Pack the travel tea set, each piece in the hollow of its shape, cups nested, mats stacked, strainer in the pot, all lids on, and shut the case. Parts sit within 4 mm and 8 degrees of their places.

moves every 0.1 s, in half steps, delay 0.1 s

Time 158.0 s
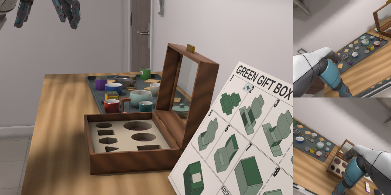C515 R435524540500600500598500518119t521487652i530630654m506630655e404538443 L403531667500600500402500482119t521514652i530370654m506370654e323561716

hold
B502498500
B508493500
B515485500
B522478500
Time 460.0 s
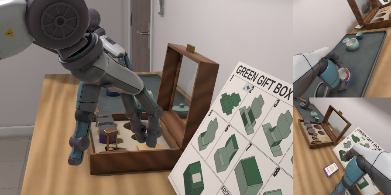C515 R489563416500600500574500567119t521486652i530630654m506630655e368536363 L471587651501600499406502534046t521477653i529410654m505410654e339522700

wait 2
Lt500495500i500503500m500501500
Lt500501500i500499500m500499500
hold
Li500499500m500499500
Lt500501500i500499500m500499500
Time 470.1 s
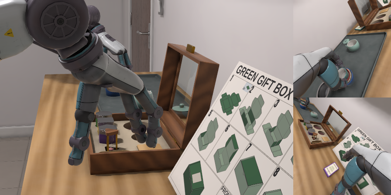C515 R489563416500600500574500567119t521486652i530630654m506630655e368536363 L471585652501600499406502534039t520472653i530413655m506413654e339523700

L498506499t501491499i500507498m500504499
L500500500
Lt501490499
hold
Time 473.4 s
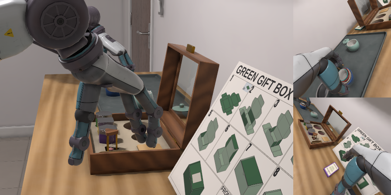C515 R489563416500600500574500567119t521486652i530630654m506630655e368536363 L471585651501600499406502534080t521492653i530392655m505392654e339523700

L501512498
L501516498
L500518500
L500520500
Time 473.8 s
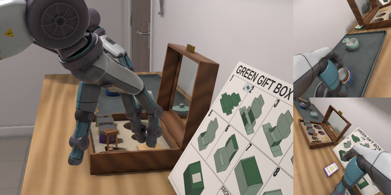C515 R489563416500600500574500567119t521486652i530630654m506630655e368536363 L471588651501600499406501534080t521492653i530392655m505392654e339523700

L500520500
L500516500
L500512500
hold
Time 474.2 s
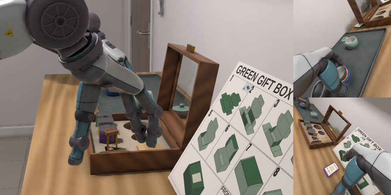C515 R489563416500600500574500567119t521486652i530630654m506630655e368536363 L471592651501600499406502534080t521492653i530392655m505392654e340525700

hold
Lt501497500i500501500
Lt501494500i500504500m501504500
Lt500493500i500505500m501505500
Lt500494500i500505500m500505500
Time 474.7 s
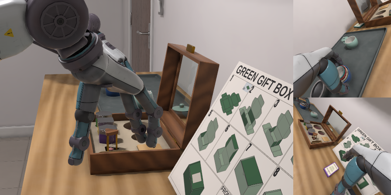C515 R489563416500600500574500567119t521486652i530630654m506630655e368536363 L471592651501600499406502534074t522488653i530394655m506394654e340525700

Lt500496500i500505500m500505500
Lt500501500i500505500m500505500
Li500505500m500505500
Li500505500m500505500
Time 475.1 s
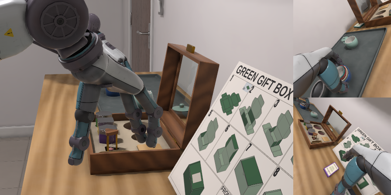C515 R489563416500600500574500567119t521486652i530630654m506630655e368536363 L471592651501600499406502534065t522485653i530400655m506400654e340525700

Li499500500m500505500
Li500499500m500505500
Lt500498500i500501500m500499500
Lt500492500i500505500m500501500
Lt500486499i500509499m500503499
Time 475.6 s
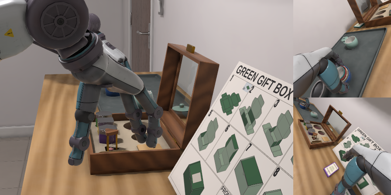C515 R489563416500600500574500567119t521486652i530630654m506630655e368536363 L471592651501600499406502534064t521487653i530402655m506404655e340525700

Lt501485499i500509499m500505499
Li500509499
Lt501485499i500510499m500506499
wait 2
L500488500
L500470500
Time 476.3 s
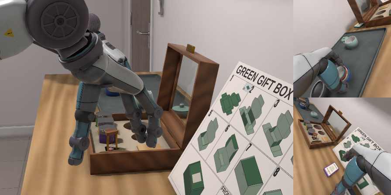C515 R489563416500600500574500567119t521486652i530630654m506630655e368536363 L471592651501600499406501534060t521484653i530404655m506405654e340525700

L500446500
L500426497e496480499
L502426486500504500500
L506442468500508500500
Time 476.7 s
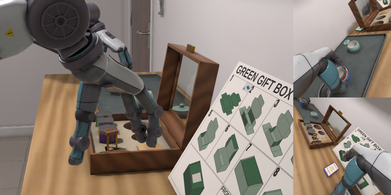C515 R489563417500600500574500567119t521486652i530630654m506630655e368536363 L471580651502600499406502534060t521484653i530404655m506405654e339523700

L512468447500510500500e529480491
L517488429500514500500
L520498419500518500500
L520498417500518500500e551482484
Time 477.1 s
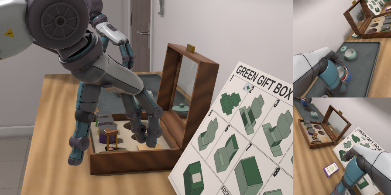C515 R489563416500600500574500567119t521486652i530630654m506630655e369536363 L473574638502600499410502543060t521484653i530404655m506405654e345519698

L517496417500518500500
L517498417500518500500e553482480
L517500417498518499500
L519496418498516499500
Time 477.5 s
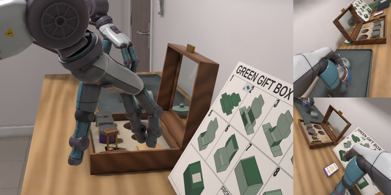C515 R489563416500600500574501567119t521486652i530630654m506630655e369536363 L477574620501600499416502555060t521484653i530404655m506405654e356515694

L517496417499516502500e558486474
L517498417499518502500
L519498415498518499500e556488469
L519500418498518499500
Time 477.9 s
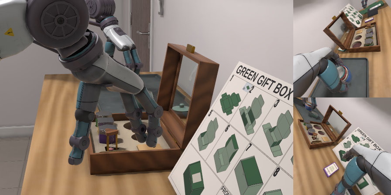C515 R489563416500600500574501567119t521486652i530630654m506630655e369536363 L481574602501600499424502565060t521484653i530404655m506405654e369512688

L519496418500518500500
L517496417500516500500e559492464
L517498417498516499500e557488460
L517498417498516499500
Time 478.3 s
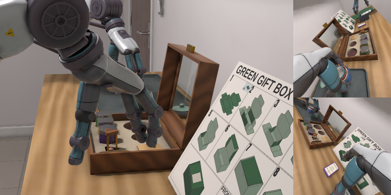C515 R489563416500600500574501567119t521486652i530630654m506630655e369536363 L485573584501600499433502574060t521484653i530404655m506405654e382511680

L517502417500514500500
L520498417498512499500e555492453
L522500418498510499500
L520500417500510500500
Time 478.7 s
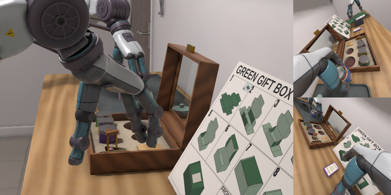C515 R489563416500600500574501567119t521486652i530630654m506630655e369536363 L489574565501600498441502581060t521484653i530404655m506405654e394510670

L520502417500510500500e553498446
L520500417498510499500
L520498417500510497500
L519502418500510500500e547502440
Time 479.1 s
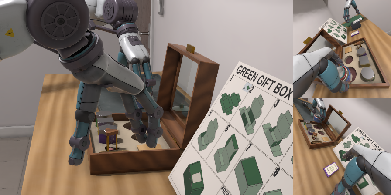C515 R489563416500600500574501567119t521486652i530630654m506630655e369536363 L494574547500600498448502585060t522484653i530404655m506405654e406509658

L522502418498508499500
L522500418498508499500e543502436
Re498498499 L522504421500510497500
L519510426501510498500
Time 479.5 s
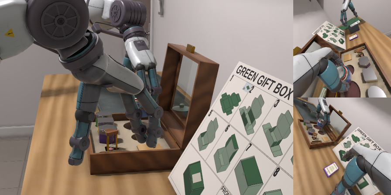C515 R489564416500600500574501567119t521486652i530630654m506630655e369537363 L498575529500600498454502589060t522484653i530404655m506405654e416510644

L514522445498506499500
L505544470
L504544490
L500536500
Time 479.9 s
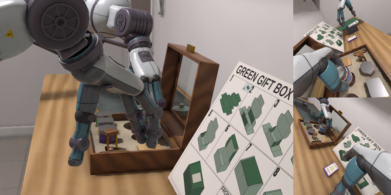C515 R489564416500600500574500567119t521486652i530630654m506630655e369536363 L501582519500600498457502590060t522484653i530404655m506405654e423514634

L499520502
hold
hold
hold
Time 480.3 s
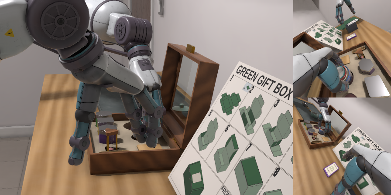C515 R489563416500600500574500567119t521486652i530630654m506630655e369536363 L501586519501600497457503590060t522484653i530404655m506405654e423517634

hold
L500502500
L499506502e501498498
Re500500500 L497510500
L497510500
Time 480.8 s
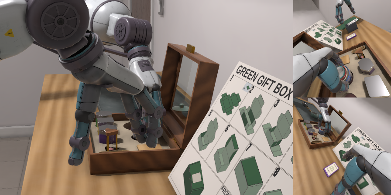C515 R489563416500600500574500567119t521486652i530630654m506630655e368536363 L501587519501600498457502590060t522484653i530404655m506405654e423517634

L497514500e501504498
L503504500
L500508500
L500508500
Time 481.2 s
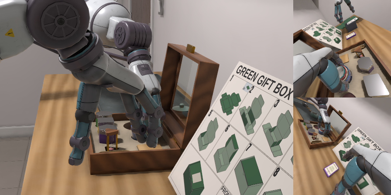C515 R489563416500600500574500567119t521486652i530630654m506630655e369536363 L501589519501600497457503590060t522484653i530404655m506405654e424518634

L500506500
L500504500
L497504500
L497504500
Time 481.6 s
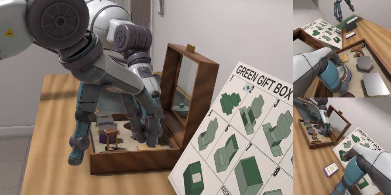C515 R489563416500600500574500567119t521486652i530630654m506630655e369536363 L501591519501600497457503590060t522484653i530404655m506405654e424519634

L500502500
L500502500
L500504500
hold
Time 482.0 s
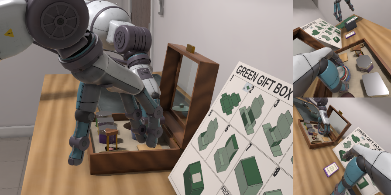C515 R489563416500600500574500567119t521486652i530630654m506630655e369536363 L500592519501600497457503590059t522484653i530404655m505405654e424520634

L500498500i498510499m501505499
hold
hold
hold
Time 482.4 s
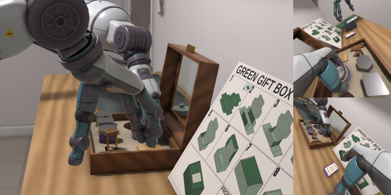C515 R489563416500600500574500567119t521486652i530630654m506630655e369536363 L500592519501600498457502590059t522484653i529404655m506405654e424520634

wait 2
L500500500t500487499i500509499m501504499
Lt500495500i500504500m500502500
Lt500501500i500499500m500499500
hold
Lt500501500m500499500
Li500499500m500499500
Lt500502500i500498500m500498500
Lt500506500i500492500m500493500
Lt500506500i500492500m500492500
Lt500503500
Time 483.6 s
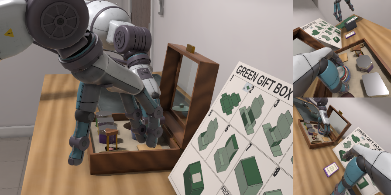C515 R489563416500600500574500567119t521486652i530630654m506630655e369536363 L500592519501600497457503590068t521488653i530399655m506400655e424520634

Lm500497500
Lt500499500
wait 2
L500492500
L499480502
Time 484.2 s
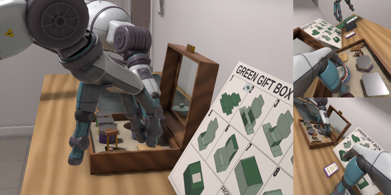C515 R489563416500600500574500567119t521486652i530630654m506630655e369536363 L500592519501600497457503590077t521491653i530394655m506394655e424520634

L499466502
L500458503
L498456506502498501500e493470502
L496460510502496501500
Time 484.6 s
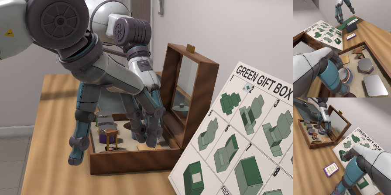C515 R489563416500600500574500567119t521486652i530630654m506630655e369536363 L500585519501600497457503590076t521491653i530394655m506394655e423517635

L492464515500492500500
L490472518500490500500
L491480516500492500500
L495486512500494500500
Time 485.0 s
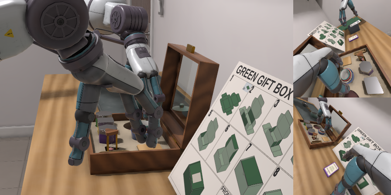C515 R489563416500600500574500567119t521486652i530630654m506630655e369536363 L499577522501600498452502588076t521491653i530394655m506394655e420511637

hold
L500498500
hold
hold
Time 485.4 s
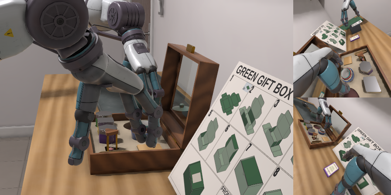C515 R489563416500600500574500567119t521486652i530630654m506630655e369536363 L498576524501600498450502587076t521491653i530394655m506394655e419509639

hold
Lt500502500i499497500m500506498
Lt500509501i497489501m500523488
Lt500517500i494483500m502546464
Lt501518499i494485499m503542447
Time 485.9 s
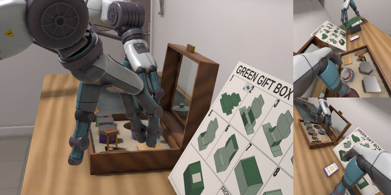C515 R489563416500600500574500567119t521486652i530630654m506630655e369536363 L498575524501600498450502587078t521497654i527385656m506411646e419509639

Lt500514498i495489497m503524455
Lm501506476
Lm500501492
hold
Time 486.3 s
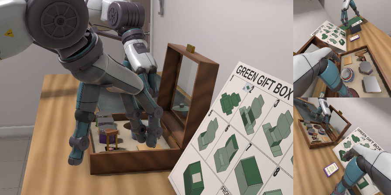C515 R489563416500600500574500567119t521486652i530630654m506630655e369536363 L498575524501600498450502587085t521513652i522371653m508445595e419509639

L500500503t500499500i500501500
L495500517500496500500
L492498536500492500500t500497501e481488528
L488496559500490500500t500497501i500503501
L485496575500488500500t500495501i500505502e460486555
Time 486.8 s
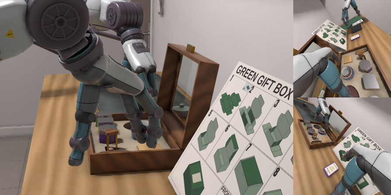C515 R489564416500600500574500567119t521486652i530630654m506630655e369536363 L497576528501600498447502585083t521512652i521372653m508446593e417508642

L483500583500484500500
L484498582500484500500i500505501e451486558
L484498579500486500500t500498500
L481498579502486501500t500493501i500505501m500500498e452492551
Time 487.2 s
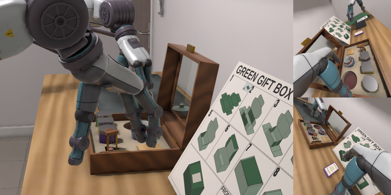C515 R489563417500600500574500567119t521486652i530630654m506630655e368536363 L494575545502600498438503579075t522507653i522378655m508446593e408505655

L481498579500484503500t500499500i500499500m500500499
L482496580502484501500t500497500i500502500e449494549
L484500582502486501500t500497499i500502499m500500501
L490498581500486500500e452500543
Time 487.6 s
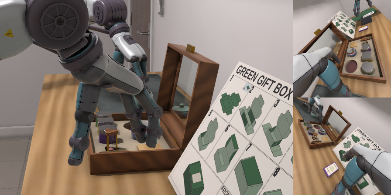C515 R489563416500600500574500567119t521486652i530630654m506630655e368536363 L490575562501600498430502571071t522504654i522380655m508446592e397504666

L501504581500488500500t500497500i500502500
L512504580502490501500t500494501i500505501m500500499e466508529
L518510580502492501500t500489501i500510501m500501496
L522506578500492500500t499500500i500501500m500500501
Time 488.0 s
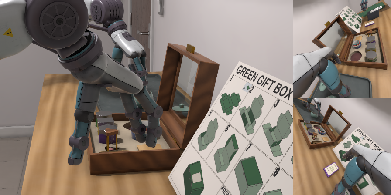C515 R489563416500600500574500567119t521486652i530630654m506630655e368536363 L490575580502600498424502564063t522498653i522385655m508446593e387506675

L521508579500492500500t500499500i500499500m500500501e476514521
L519506581500492500500t500506499i500495499
L518506580500492500500i500498499
L518512577502492501500e482512514
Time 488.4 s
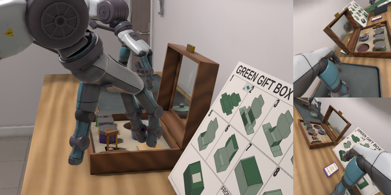C515 R489563416500600500574500567119t521486652i530630654m506630655e368536363 L495576597502600498420503560059t522495654i522387655m508446593e382510680

L517528560502494501500
L511544539501496498500
L505556518
L500558506e504518501
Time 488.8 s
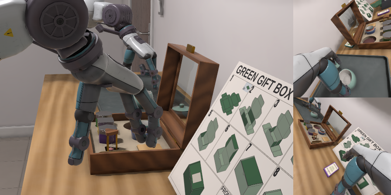C515 R489563416500600500574500567119t521486652i530630654m506630655e368536363 L498582610501600498417502556063t522499653i522385655m508446593e379514683

L500548500
L500532500
L500516500
hold
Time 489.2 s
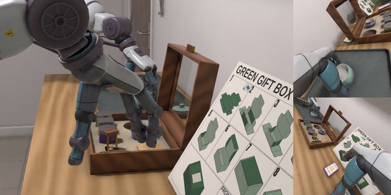C515 R489563416500600500574500567119t521486652i530630654m506630655e369536363 L498592611502600499417502556063t522499653i522385655m508446593e380518683

hold
hold
L500500497
Lt500497500i500502500
Lt500493500i500506500
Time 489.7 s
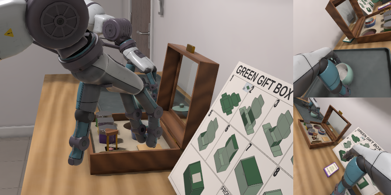C515 R489563416500600500574500567119t521486652i530630654m506630655e369536363 L498593611502600499417502556063t522499653i522385655m508446593e380518683

hold
Lt500494500i500506500
Lt500494500i500506500
Li500506500
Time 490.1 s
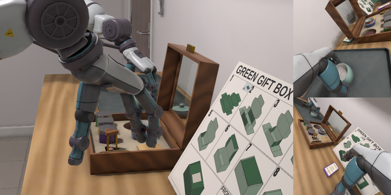C515 R489563416500600500574500567119t521486652i530630654m506630655e369536363 L498593611502600499417502556052t522491653i522393654m508446593e380518683

Lt500497500i500503500
Lt500492500i500508500m500500497
Lt500486500i501513500m500501496
Lt500485500i501515500m500500496
Lt500484500i501516500m500500496
Lm500500496
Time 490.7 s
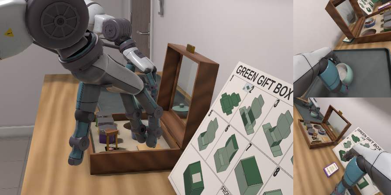C515 R489563416500600500574500567119t521486652i530630654m506630655e369536363 L498593611502600499417502556049t522490653i521394655m508446588e380518683

Lm500500496
Lt501484499m500500496
hold
Li502516499m500500496
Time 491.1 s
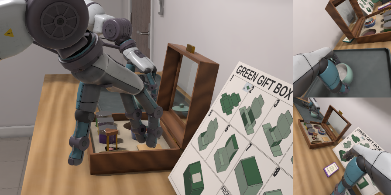C515 R489563416500600500574500567119t521486652i530630654m506630655e369536363 L498593611502600499417502556049t522489653i521395655m508446583e380518683

hold
L500498500
L500484500t500484499m500498498
L500464500
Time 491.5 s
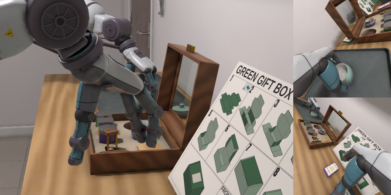C515 R489563416500600500574500567119t521486652i530630654m506630655e369536363 L498593611502600499417502556049t522489653i522395655m509446580e380518683

L498444499e493474499
L497432495
L493440481
L486460464
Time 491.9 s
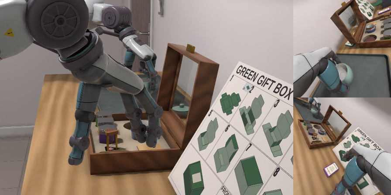C515 R489563416500600500574500567119t521486652i530630654m506630655e369536363 L498580610502600499417503556050t521489653i522395655m508444578e378514683

L478482446e505476491
L473494434
L470498428
L467498428e513480485
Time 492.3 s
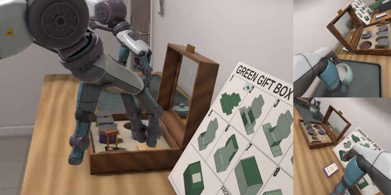C515 R489563416500600500574500567119t521486652i530630654m506630655e368536363 L493577598502600499417502556050t521489653i522395655m508444578e379509681

L469498430499500502500
L473498428
L481500428e525478474
L490500427
